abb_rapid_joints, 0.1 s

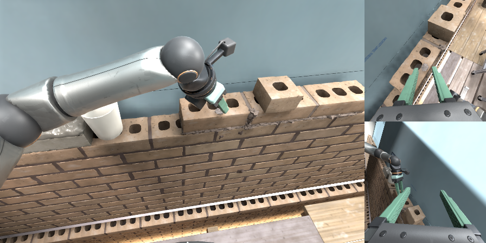R joints 2 53 66 111 122 -89 130, 327 -402 1260, 71 70 -7, 66 -62 43, 80. L joints 82 3 -76 93 62 -75 -145, 450 -153 1027, 34 -46 -82, -80 -60 0, 36. Torso joints 359. Camera 116 -11 1375, 64 -9 -76, -15 -99 0
T_ROB_R: MoveAbsJ [2.4,52.7,65.9,111.0,122.0,-89.1,130.3], vmax, fine, tool0;
T_ROB_R: g_MoveTo 80.0;
T_ROB_L: MoveAbsJ [81.8,2.8,-76.1,92.9,62.4,-75.0,-144.7], vmax, fine, tool0;
T_ROB_L: g_MoveTo 36.2;
Set_torso [359.3];

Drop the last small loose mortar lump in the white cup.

T_ROB_L: MoveAbsJ [80.6,3.1,-76.2,89.7,65.0,-71.6,-153.6], vmax, fine, tool0;
T_ROB_L: g_MoveTo 33.2;
